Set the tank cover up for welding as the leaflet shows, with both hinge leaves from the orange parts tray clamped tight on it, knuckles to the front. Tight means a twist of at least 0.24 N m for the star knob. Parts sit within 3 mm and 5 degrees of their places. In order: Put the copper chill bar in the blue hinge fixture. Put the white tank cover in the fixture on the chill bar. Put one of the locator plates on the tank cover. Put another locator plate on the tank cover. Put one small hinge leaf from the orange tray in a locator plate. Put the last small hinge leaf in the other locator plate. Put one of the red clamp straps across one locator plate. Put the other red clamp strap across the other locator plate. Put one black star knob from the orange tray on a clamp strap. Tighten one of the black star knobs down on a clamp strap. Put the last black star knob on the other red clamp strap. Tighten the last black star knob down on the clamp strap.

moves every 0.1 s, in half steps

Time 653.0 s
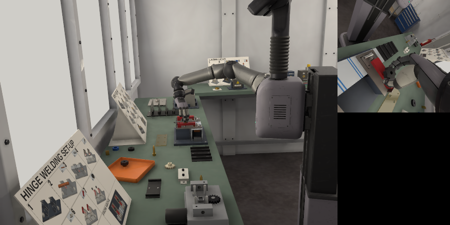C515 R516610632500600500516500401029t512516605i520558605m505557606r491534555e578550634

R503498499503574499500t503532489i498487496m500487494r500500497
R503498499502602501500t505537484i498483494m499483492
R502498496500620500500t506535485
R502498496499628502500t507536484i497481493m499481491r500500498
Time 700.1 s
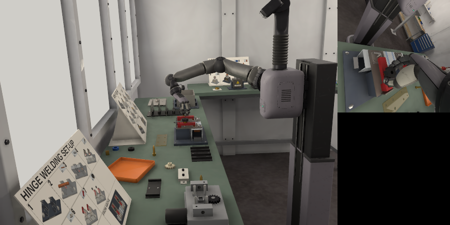C515 R517610663500600499558499419029t513518605i520560605m505559606r492534555e572549687

R503498499502520501500t501510498m500496498
R503498499503542499500t502526492i499491497m500489495r500500498
R503498499500576500500t504535486i498486495m499484493e555498546
R503498499500606500500t504528490i498488496m499487495r500500497
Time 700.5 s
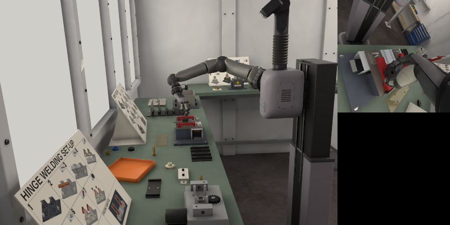C515 R517610663500600500539500408025t511520604i520558605m505558605r492534554e576548691

R504498497500626500500t506529489i498487497m499485495
R504498497500634500500t506532486i498484495m500484493r500500498e605506561
R504498497499634502500t507534485i498483495m500482493r500500498
R504498497499628502500i497483494r500500498
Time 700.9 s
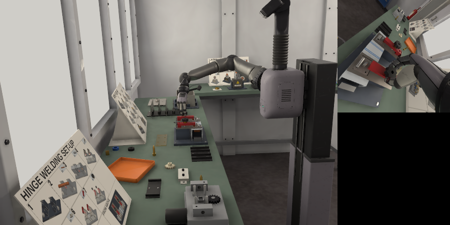C515 R517610664500600501463501407024t511522604i521558605m505558605r492534551e593548701

R503498495497618501500r500500498
R501498494497602501500m499482492r500500498e537446495
R501498494499590502500
R501498494499582502500
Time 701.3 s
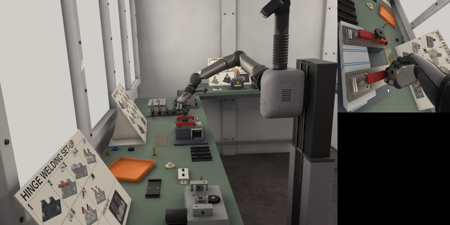C515 R517610663501600500418501443024t511521604i519558605m504557605r492534549e601540701

R502498496499574502500m501484493r500501499
R502498496500566500500e467388409
R502498496500560500500e478436440
R502498496500558500500
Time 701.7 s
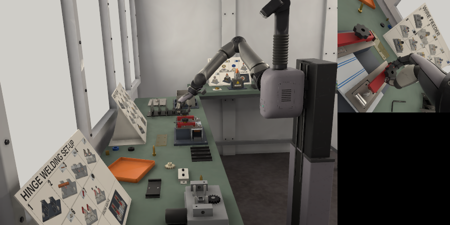C515 R517610663500600500401500488024t511521604i519558605m505558605r492535548e596521688

R502498496500566500500m499483493r500501499
R502498496502590501500
R500496496502614501500
R500496496502630501500
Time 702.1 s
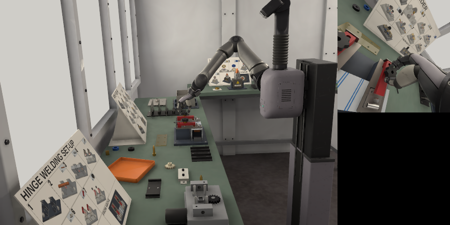C515 R517610663501600499407501538024t512521604i519559605m504557605r492536547e591521685

R499496497502638501500
R499498497502638501500e415498418
R499498497502638501500
R499498497503638499500e425524432
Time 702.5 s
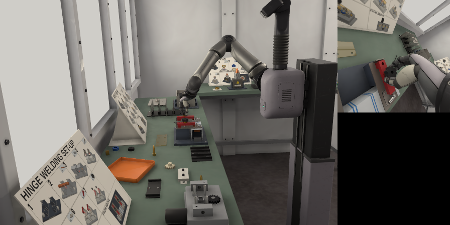C515 R517610663500600499456501590024t512521604i519558605m504557605r492536547e578520672

R499498497503624499500
R500498496503584499500
hold
R501496498
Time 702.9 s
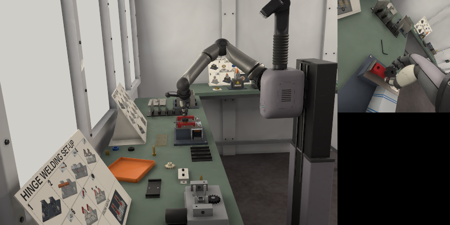C515 R517610663500600500519500598024t512521604i519558605m504557605r492536547e569523664

Rt506533485r500501500
Rt505526490i499487496m501488495r500501499
R501496498500500500500t504524491i499488497m501489496
Rt503522493i499489497m500490497
R499498497500498500500t501511498i499495499m500495499
